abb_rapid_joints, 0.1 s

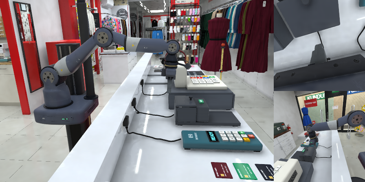R joints -88 63 32 0 90 -2, 79 629 163, 0 -7 -100, 100 1 0, 0. Torso joints 594. Camera 1143 609 482, -95 -13 -29, -13 99 -4
MoveAbsJ [-88.3,62.8,31.6,-0.1,89.6,-2.4], vmax, fine, tool0;
g_MoveTo 0.0;
Set_torso [593.8];

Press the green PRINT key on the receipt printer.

MoveAbsJ [-88.2,63.0,29.8,0.7,80.4,-2.6], vmax, fine, tool0;
g_MoveTo 0.1;
